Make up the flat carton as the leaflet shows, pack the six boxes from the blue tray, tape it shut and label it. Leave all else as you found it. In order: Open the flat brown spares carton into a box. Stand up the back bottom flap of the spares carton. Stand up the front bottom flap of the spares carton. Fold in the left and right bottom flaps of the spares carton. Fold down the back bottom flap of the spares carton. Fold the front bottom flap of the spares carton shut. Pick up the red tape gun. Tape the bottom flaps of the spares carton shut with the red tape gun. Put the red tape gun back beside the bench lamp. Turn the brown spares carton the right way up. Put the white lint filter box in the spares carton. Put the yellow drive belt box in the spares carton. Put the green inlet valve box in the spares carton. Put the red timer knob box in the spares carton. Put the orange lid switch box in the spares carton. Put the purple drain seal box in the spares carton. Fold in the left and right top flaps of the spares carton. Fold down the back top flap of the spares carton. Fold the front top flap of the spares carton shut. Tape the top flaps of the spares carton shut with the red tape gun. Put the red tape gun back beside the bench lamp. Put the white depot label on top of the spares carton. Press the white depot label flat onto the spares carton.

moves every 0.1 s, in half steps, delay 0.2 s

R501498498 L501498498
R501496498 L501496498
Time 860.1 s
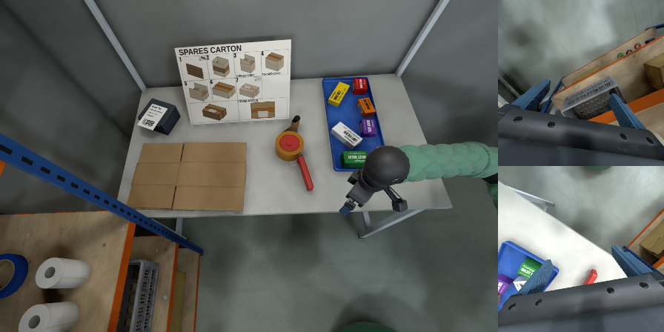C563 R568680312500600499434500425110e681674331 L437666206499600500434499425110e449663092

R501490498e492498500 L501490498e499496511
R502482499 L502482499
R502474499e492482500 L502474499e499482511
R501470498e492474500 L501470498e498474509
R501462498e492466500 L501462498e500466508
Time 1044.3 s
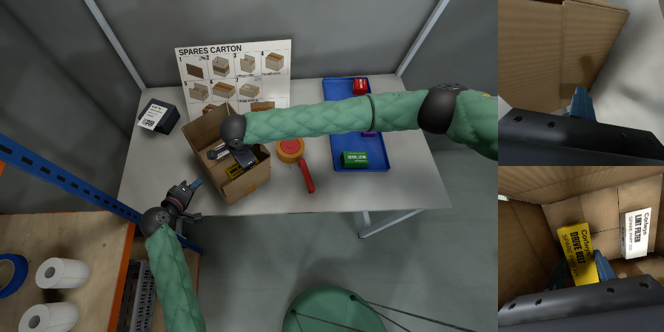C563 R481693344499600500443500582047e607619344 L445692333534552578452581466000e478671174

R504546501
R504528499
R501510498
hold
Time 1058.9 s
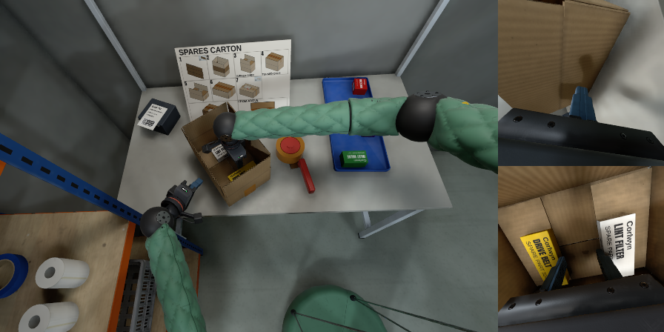C563 R473705357499600500443499582056e596621340 L445692333534552578452581466000e478672174

R500458500
R500432500
R504414499e495468520
R504402501
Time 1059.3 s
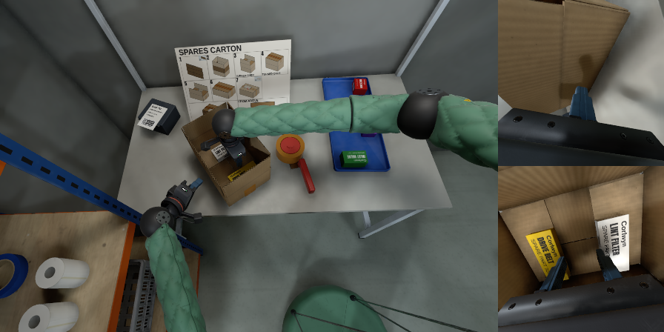C563 R472699357499600500443499582056e596619341 L445692333534552578452581466000e478672174

R504400501
R504402499e493464519
R501402498499500498500
R500398500
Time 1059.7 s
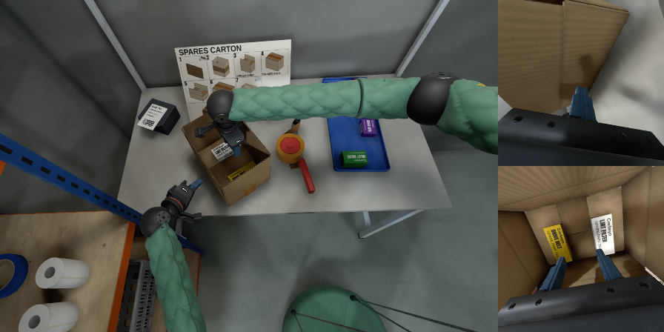C563 R473679357499600500443499582056e599612346 L445692333534552578452581466000e478671174

R506404498e493464519
R534420501500502500500
R566444498500506500500
R594470501500508500500
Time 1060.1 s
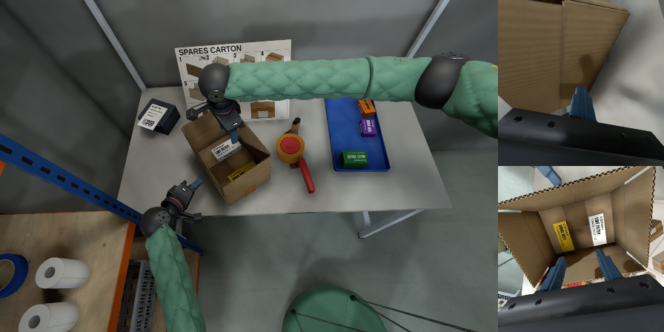C563 R473658358499600501443499582056e600604351 L445692333534552578452581466000e478671174

R608490501500508500500e590504510
R612500498500508500500
R607500495498510501500
R609502495498510499500e595502498
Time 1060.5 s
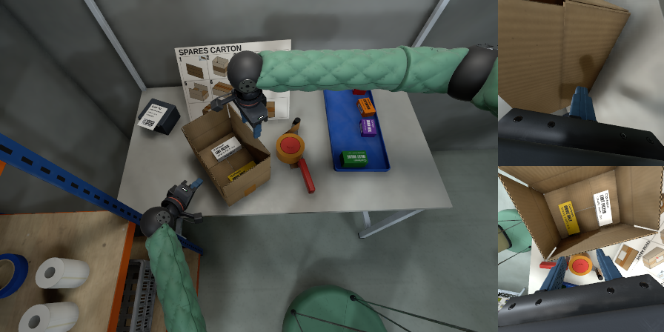C563 R493653358499600501448498585056e618603355 L445692333534552578452581466000e478672174

R605506496499510498500
R603514498499510498500
R603522498500512500500e592500487
R606524499500512500500
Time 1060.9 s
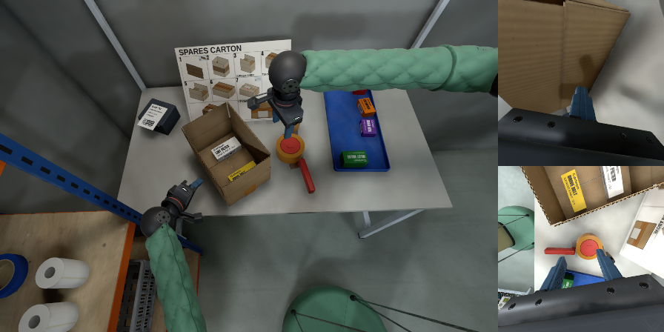C563 R516655357499600501455499589056e640603355 L445692333534552578452581466000e478671174

R606524499499512498500
R603526498498512499500
R605528496500514500500e591488475
R603526496500514500500
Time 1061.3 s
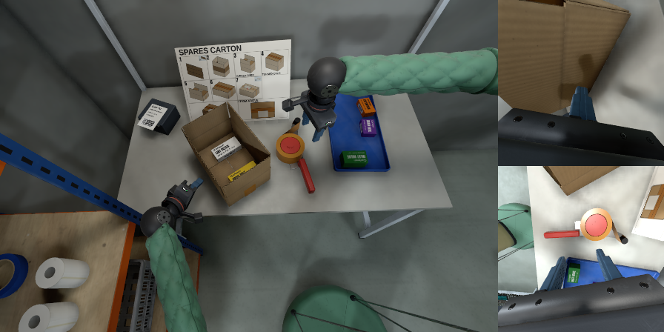C563 R539660358499600501463499593056e662602351 L445692333534553578452581466000e478671174

R603524496500512500500
R603524498500512500500
R603524498500512500500
R591524497499510498500e567472473
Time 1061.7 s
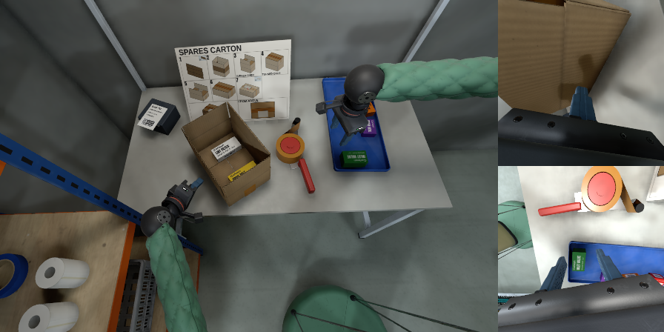C563 R561667358499600501472499596056e684598344 L445692333534553578452581466000e478671174

R574520498499510498500
R553514498500508500500
R536508496
R520502497500502500500
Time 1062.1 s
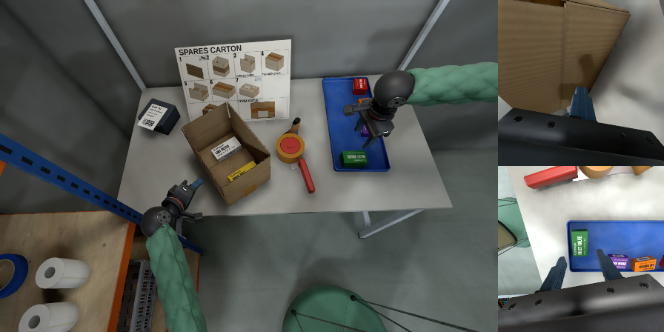C563 R580672358499600501480499598056e701592338 L445691333534553578452581466000e478671174

hold
hold
hold
hold
hold
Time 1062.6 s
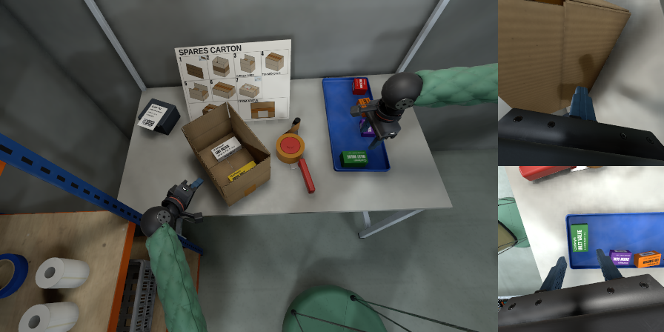C563 R583673358499600501481499598056e705590335 L445692333534553578452581466000e477671174

R499498496
R497498497
hold
R499496496
hold
R499498496500498500540
R499502498500492500540
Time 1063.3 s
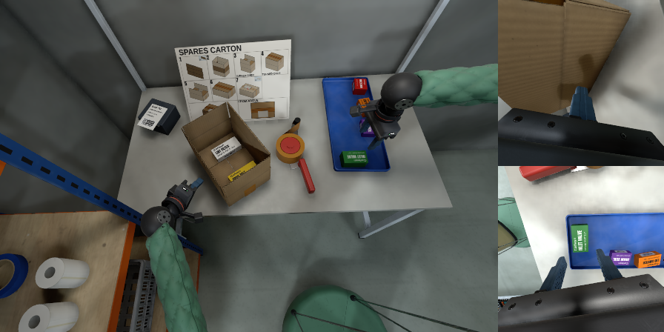C563 R583673358499600501481499598056e705590335 L445692333534553578452581466000e478671174

R499506498500486500539
R499512496500476500500
R501516496500466500500
R501518498502462499500
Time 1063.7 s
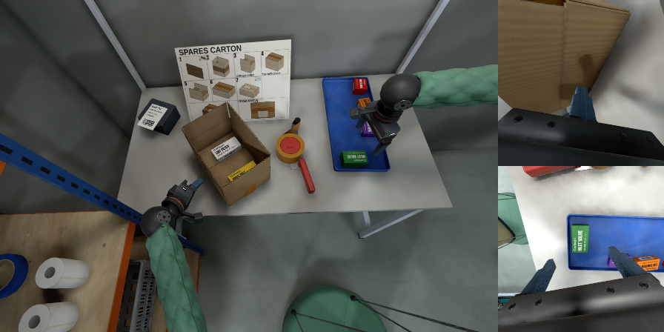C563 R583675358499600500473499596102e705590335 L445692333534553578452581466000e478671174

R499518498502462499500
R499518496500462500500
R499518496500464500500e486502508
R499518498500462500500
